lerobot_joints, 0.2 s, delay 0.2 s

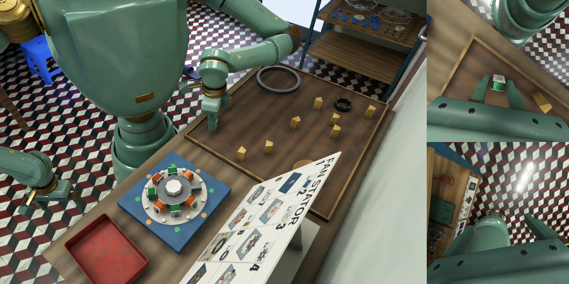R joints 65 68 -123 115 -156 51 -90, 247 -349 664, 0 0 -100, -50 -87 0, 110. L joints 57 46 -75 137 101 -123 -5, 304 163 852, -1 1 -100, -74 68 1, 38. Torso joints 306. Base. Camera 863 -155 1491, -57 33 -75, 48 88 1
{"right_j1.pos": 65.2, "right_j2.pos": 68.0, "right_j3.pos": -123.1, "right_j4.pos": 114.5, "right_j5.pos": -155.9, "right_j6.pos": 51.4, "right_j7.pos": -89.6, "right_grip.pos": 100, "left_j1.pos": 56.5, "left_j2.pos": 45.8, "left_j3.pos": -75.5, "left_j4.pos": 136.9, "left_j5.pos": 101.1, "left_j6.pos": -122.9, "left_j7.pos": -5.1, "left_grip.pos": 34, "t1.pos": 306.1, "forward.pos": 0.0, "left.pos": 0.0, "turn_left.pos": 0.0}

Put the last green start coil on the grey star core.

{"right_j1.pos": 65.2, "right_j2.pos": 68.0, "right_j3.pos": -123.1, "right_j4.pos": 114.6, "right_j5.pos": -156.0, "right_j6.pos": 51.4, "right_j7.pos": -89.5, "right_grip.pos": 100, "left_j1.pos": 56.6, "left_j2.pos": 45.7, "left_j3.pos": -75.5, "left_j4.pos": 136.8, "left_j5.pos": 101.2, "left_j6.pos": -122.9, "left_j7.pos": -5.0, "left_grip.pos": 27, "t1.pos": 306.1, "forward.pos": 0.2, "left.pos": -0.1, "turn_left.pos": 0.0}
